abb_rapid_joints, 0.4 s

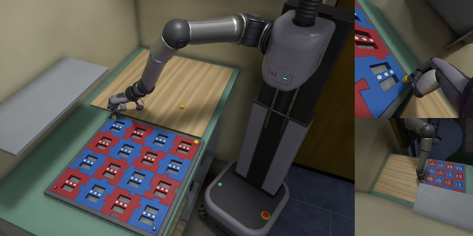R joints 104 23 -30 93 0 38 35, 443 -510 861, 24 -18 -95, 58 -76 29, 0, tips 17 37 68, 14 40 105, 5 37 62, -9 34 55. Torso joints 838. Base. Camera 926 250 1655, -55 -47 -69, -65 76 0
MoveAbsJ [104.0,23.3,-29.7,92.7,-0.1,38.2,35.3], vmax, fine, tool0;
g_MoveTo 0.0;
Set_thumb [17.4,37.4,67.6];
Set_index [14.4,40.4,104.7];
Set_middle [4.8,36.9,62.2];
Set_ring [-8.7,33.6,55.3];
Set_torso [837.9];
Set_base [0.0,0.0,0.0];

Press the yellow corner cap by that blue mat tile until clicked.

MoveAbsJ [101.6,23.8,-28.7,90.2,0.5,37.8,35.2], vmax, fine, tool0;
Set_thumb [17.3,37.3,67.5];
Set_index [14.3,40.3,104.9];
Set_middle [4.8,36.9,62.1];
Set_ring [-8.7,33.6,55.2];
Set_base [0.2,0.0,0.0];
